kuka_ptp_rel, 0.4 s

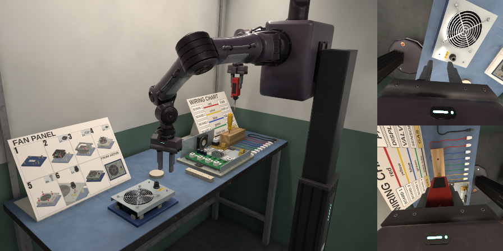R joints 126 56 -133 92 -77 19 32, 500 -373 358, -1 1 -100, -100 2 1, 42. L joints 84 85 -116 111 -59 -12 36, 333 408 154, 0 0 -100, 97 23 0, 35. Torso joints 899. Base. Camera -345 1128 622, 60 -75 -29, -78 -63 3

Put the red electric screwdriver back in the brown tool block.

R: PTP_REL {A1 -12.43, A2 2.82, A3 2.40, A4 -7.65, A5 6.30, A6 -4.85, A7 -7.20}
R: GRIP(32.2)
L: PTP_REL {A1 0.01, A2 0.04, A3 -0.01, A4 0.06, A5 0.00, A6 -0.04, A7 0.01}
